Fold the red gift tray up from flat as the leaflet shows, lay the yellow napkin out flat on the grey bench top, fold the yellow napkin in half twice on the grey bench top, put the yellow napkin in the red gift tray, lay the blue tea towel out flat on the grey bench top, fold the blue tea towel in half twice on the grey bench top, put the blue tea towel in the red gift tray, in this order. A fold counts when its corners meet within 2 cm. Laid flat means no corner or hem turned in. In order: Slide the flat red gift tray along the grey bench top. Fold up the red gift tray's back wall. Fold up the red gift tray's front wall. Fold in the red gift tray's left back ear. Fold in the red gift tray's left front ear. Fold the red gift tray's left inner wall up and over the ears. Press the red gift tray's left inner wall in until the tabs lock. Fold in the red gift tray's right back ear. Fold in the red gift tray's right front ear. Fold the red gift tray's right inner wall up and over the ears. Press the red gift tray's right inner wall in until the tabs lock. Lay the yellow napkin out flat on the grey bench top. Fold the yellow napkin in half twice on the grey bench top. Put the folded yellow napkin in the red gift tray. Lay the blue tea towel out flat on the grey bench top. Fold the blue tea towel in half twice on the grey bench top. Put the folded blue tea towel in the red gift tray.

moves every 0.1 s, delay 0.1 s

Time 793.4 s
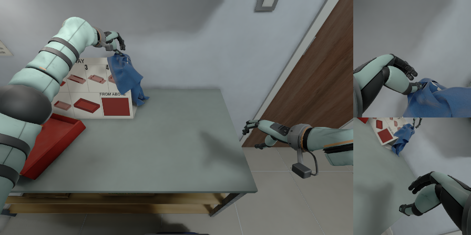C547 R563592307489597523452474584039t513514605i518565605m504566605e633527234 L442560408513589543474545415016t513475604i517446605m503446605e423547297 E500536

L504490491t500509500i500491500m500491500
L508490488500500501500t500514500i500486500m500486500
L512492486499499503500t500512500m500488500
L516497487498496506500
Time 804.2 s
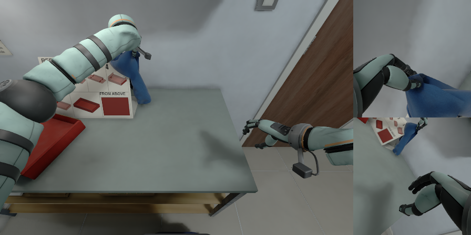C547 R563591307489597523452474584039t513514605i518565605m504566605e633527233 L459559399466584542481538409000t513470605i519459605m503457606e426544298 E500536

L498493499502500499500
L498493499
L499493499501501499500
L499493499
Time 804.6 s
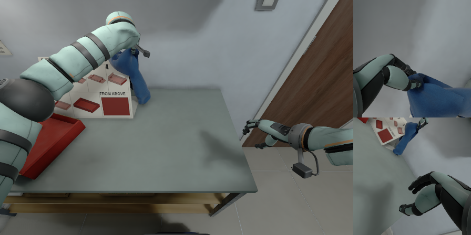C547 R563591307489597523452474584039t513514605i518565605m504566605e633527233 L459557399467584544481540410000t513470605i519459605m503457606e426544298 E500536

L498493499502500499500
L498493499
L498493499501501500500
L498493500501501500500
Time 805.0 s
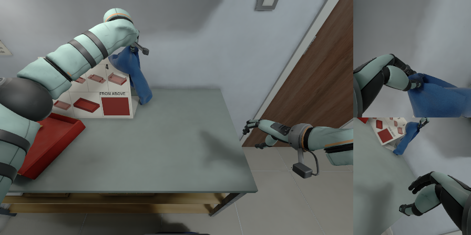C547 R563591307489597523452474584039t513514605i518565605m504566605e633527233 L458555400468583546481542411000t513470605i519459605m503457606e426543298 E500536

L498493500502501499500
L498494499
L498494499501500499500
L498493499501500499500
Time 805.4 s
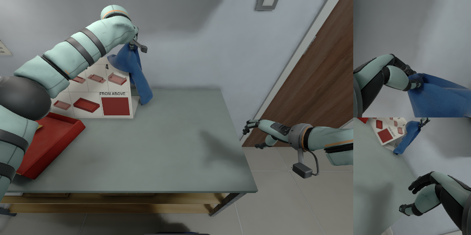C547 R563591307489597523452474584039t513514605i518565605m504566605e633527233 L458552400469582548480543412000t513470605i519459605m503457606e425543298 E500536

L498493499
L498493500502501499500e502495499
L498493500
L498494499
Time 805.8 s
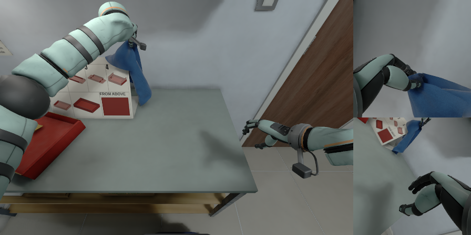C547 R563593308489597523452474584039t513514605i518565605m504566605e632527234 L458551402471582550480546413000t513470605i519459605m503457606e425542298 E500536

hold
hold
hold
hold
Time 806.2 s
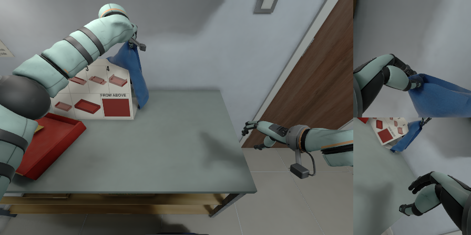C547 R563593308489597523452474584039t513514605i518565605m504566605e632528235 L457550402471582550480546413000t513470605i519459605m503457606e425542298 E500536

hold
hold
hold
hold
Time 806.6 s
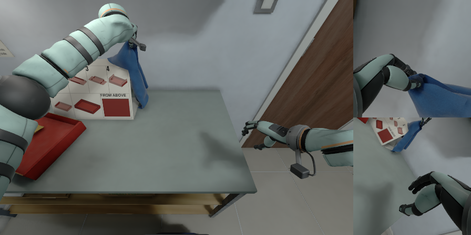C547 R563593308489597523452474584039t513514605i518565605m504566605e632528235 L458550402471582550480546413000t513470605i519459605m503457606e425542298 E500536

hold
hold
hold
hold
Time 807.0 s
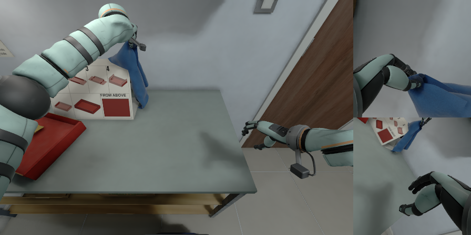C547 R563593308489597523452474584039t513514605i518565605m504566605e632528235 L458550402471582550480546413000t513470605i519459605m503457606e425542298 E500536

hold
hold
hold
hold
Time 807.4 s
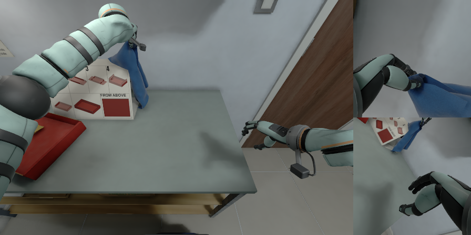C547 R563593308489597523452474584039t513514605i518565605m504566605e632528235 L458550402471582550480546413000t513470605i519459605m503457606e425542298 E500536

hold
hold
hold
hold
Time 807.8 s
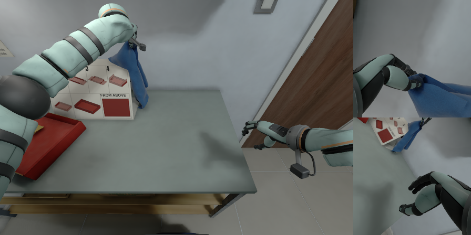C547 R563593308489597523452474584039t513514605i518565605m504566605e632528235 L458550402471582550480546413000t513470605i519459605m503457606e425542298 E500536

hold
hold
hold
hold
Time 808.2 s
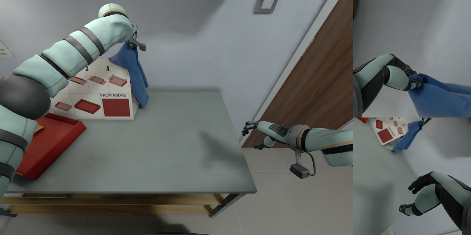C547 R563593308489597523452474584039t513514605i518565605m504566605e632528235 L458550402471582550480546413000t513470605i519459605m503457606e425542298 E500536

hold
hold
L498494498501500499500
L498489499503501499500
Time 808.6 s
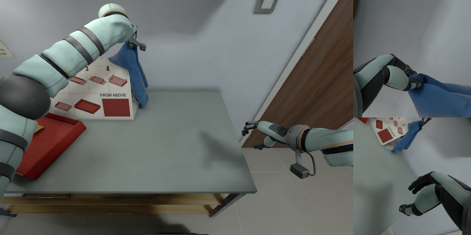C547 R563593308489597523452474584039t513514605i518565605m504566605e632528235 L457550402471582550480546413000t513470605i519459605m503457606e425542298 E500536

L498484500504501499500
L497481500504501498500
L497480500504501498500
L497480500505501498500
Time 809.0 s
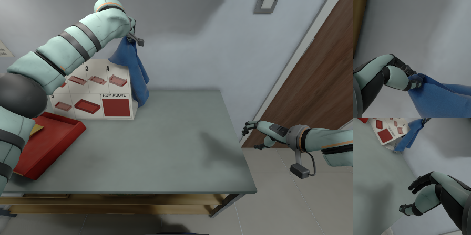C547 R563593308489597523452474584039t513514605i518565605m504566605e632528235 L457543403474580555480551416000t513470605i519459605m503457606e424540298 E500536

L497480500505501498500
L498480500505502498500
L497479500505502498500
L497480500505501498500
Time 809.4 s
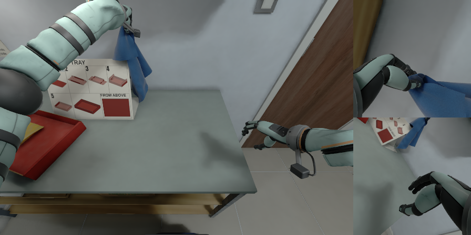C547 R563593308489597523452474584039t513514605i518565605m504566605e632528235 L456536404477577560480557420000t513470605i519459605m503457606e424538297 E500536

L496480500504501498500
L496479500504501497500
L497479499505501497500
L497479499505501498500
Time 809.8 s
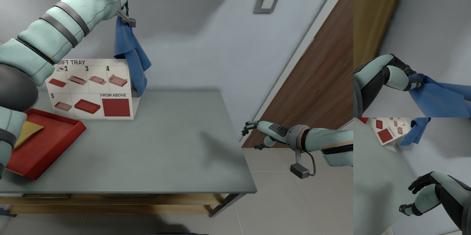C547 R563593308489597523452474584039t513514605i518565605m504566605e632528235 L455526405482573566481563425000t513470605i519459605m503457606e424535297 E500536

L497479500505501498500
L497480500505502498500
L497480500505502498500
L497481500505501498500
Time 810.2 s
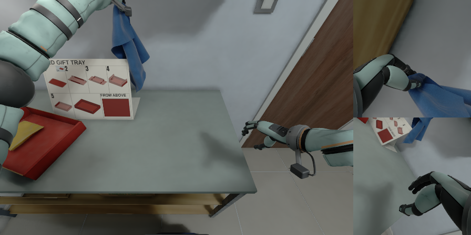C547 R563593308489597523452474584039t513514605i518565605m504566605e632528235 L454518406485569571481569430000t513470605i519459605m503457606e424532296 E500536

L498484499
L498489499503500499500
L499494499
hold
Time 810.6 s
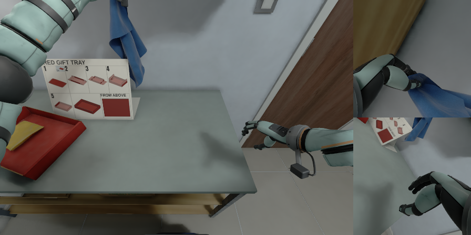C547 R563593308489597523452474584039t513514605i518565605m504566605e632528235 L454512406487566574482572433000t513470605i519459605m503457606e425531296 E500536

L499498498
hold
hold
hold
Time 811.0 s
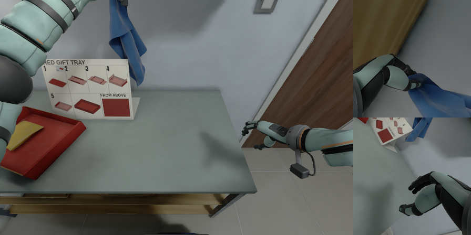C547 R563593308489597523452474584039t513514605i518565605m504566605e632528235 L454512406487565575483573433000t513470605i519459605m503457606e426530296 E500536

hold
hold
hold
hold
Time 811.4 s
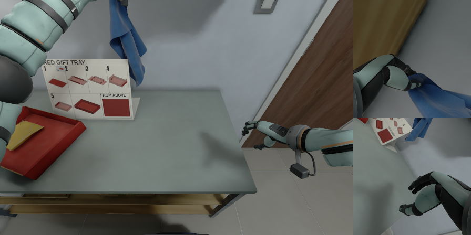C547 R563593308489597523452474584039t513514605i518565605m504566605e632528235 L454512406487565575483573433000t513470605i519459605m503457606e426530296 E500536

hold
hold
hold
L506499497500502500500
L513499496500504500500
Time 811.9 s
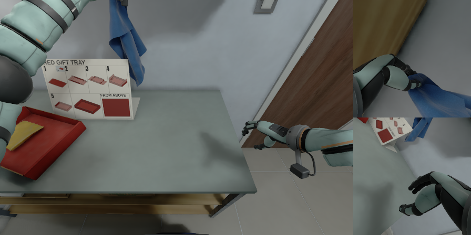C547 R563593308489597523452474584039t513514605i518565605m504566605e632528235 L454512406487565575482572433000t513470605i519459605m503458606e426530296 E500536

L519499495501505500500
L525499495502506499500e506499502
L527499495502507499500
L527498495502507500500
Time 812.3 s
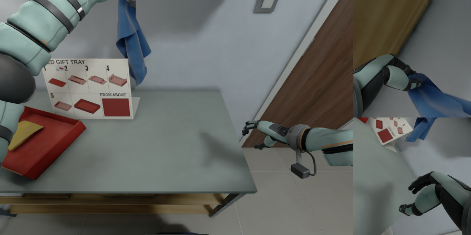C547 R563592308489597523452474584039t513514605i518565605m504566605e632527234 L464512405494564576477574436000t513470605i519459605m503458606e427530296 E500536

L527499496501507500500
L527500496501507500500
L526501493502507499500
L524501490502507499500
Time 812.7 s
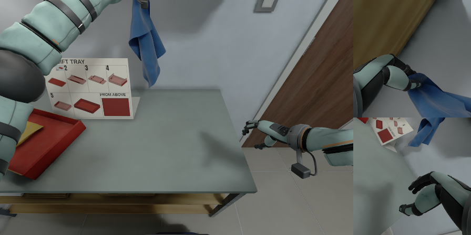C547 R563592308489597523452474584039t513514605i518565605m504566605e632527234 L478512403503562578470575441000t513470605i519459605m503458606e431531298 E500536

L521500487501506500500
L519499485501506500500
L517500483500505499500
L514501481499504499500
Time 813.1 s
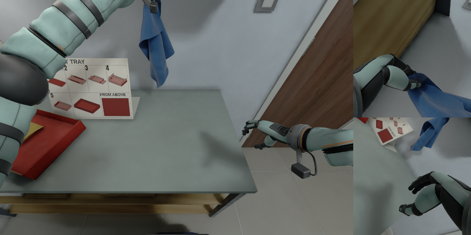C547 R563592308489597523452474584039t513514605i518565605m504566605e632527234 L488512397510561578466576445000t513470605i519459605m503458606e430533298 E500536

L511503478498503500500
L508504475497503500500e488502498
L506504473497503499500
L504504472497503499500
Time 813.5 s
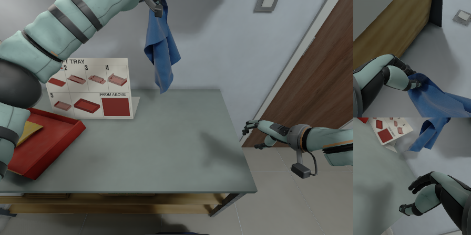C547 R563592308489597523452474584039t513514605i518565605m504566605e632527234 L492514388513564576464574444000t513470605i519459605m503458606e426534297 E500536

L504503471497503500500
L504503470498503500500
L504503470497503499500
L505503470497503500500
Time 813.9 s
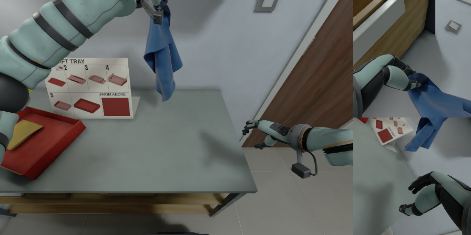C547 R563592308489597523452474584039t513514605i518565605m504566605e632527234 L495516376517566573462573443000t513470605i519459605m503458606e420536296 E500536

L504504471497503500500e489499496
L504504471497503499500
L504504471497503500500
L504503472497503500500
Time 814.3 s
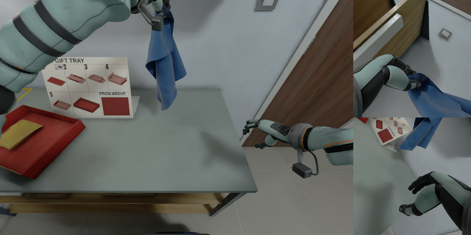C547 R563591307489597523452474584039t513514605i518565605m504566605e633527234 L497518361521569569460571442000t513470605i519459605m503458606e414536293 E500536

L503502476
L502501482498501500500
L501500491499501500500
hold
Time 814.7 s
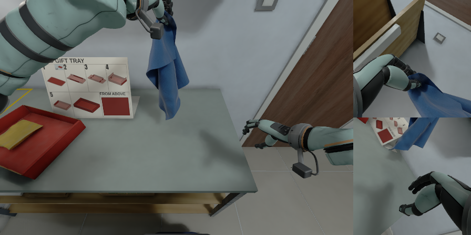C547 R563592307489597523452474584039t513514605i518565605m504566605e633527234 L499520354522571567459569441000t513470605i519459605m503458606e412536293 E500536

hold
L498498498
hold
hold
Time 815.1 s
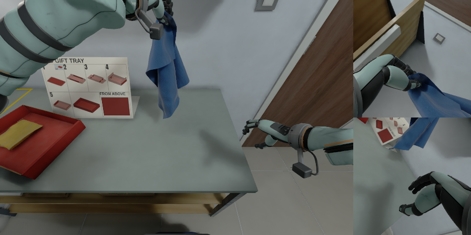C547 R563592307489597523452474584039t513514605i518565605m504566605e633527234 L499520354522570567459569441000t513470605i519459605m503458606e412535292 E500536

hold
hold
hold
hold
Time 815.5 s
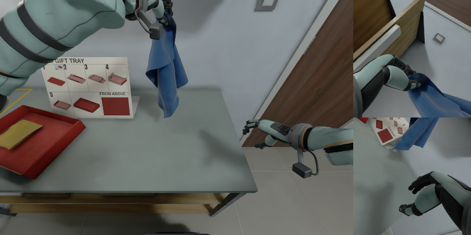C547 R563592307489597523452474584039t513514605i518565605m504566605e633527234 L499520354522571567459569441000t513470605i519459605m503458606e412535292 E500536

hold
hold
hold
hold
